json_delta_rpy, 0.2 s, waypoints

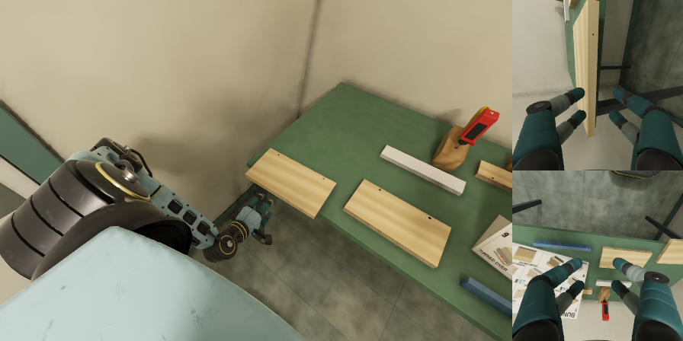R 407 -261 317, 34 5 -94, -15 99 0, 41, tips 19 -28 131, 19 28 131, -19 28 131, -19 -28 131. L 396 262 23, 92 8 -38, -38 -6 -92, 37, tips 19 28 130, 19 -25 130, -19 -25 130, -19 25 130. Base. Head 42 52. Camera 108 50 671, 46 41 -79, 66 -75 0

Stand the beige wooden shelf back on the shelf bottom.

{"right": {"position": {"x": 0.0, "y": -0.1, "z": 0.0}, "grip": 0.37, "index": {"index_x": 0.0, "index_y": 0.0, "index_z": -0.1}, "middle": {"middle_x": 0.0, "middle_y": 0.3, "middle_z": 0.1}, "ring": {"ring_x": 0.0, "ring_y": -0.2, "ring_z": 0.0}}, "left": {"position": {"x": 10.2, "y": 0.1, "z": -8.5}, "rotation": {"roll": 1.8, "pitch": -12.1, "yaw": -0.5}, "grip": 0.37, "thumb": {"thumb_x": 0.0, "thumb_y": 2.6, "thumb_z": 0.4}, "index": {"index_x": 0.0, "index_y": -5.0, "index_z": 0.8}, "middle": {"middle_x": 0.0, "middle_y": -5.6, "middle_z": 0.8}, "ring": {"ring_x": 0.0, "ring_y": 5.6, "ring_z": 0.8}}, "base": {"forward": 0.1, "left": -0.1, "turn_left": 0.0}}
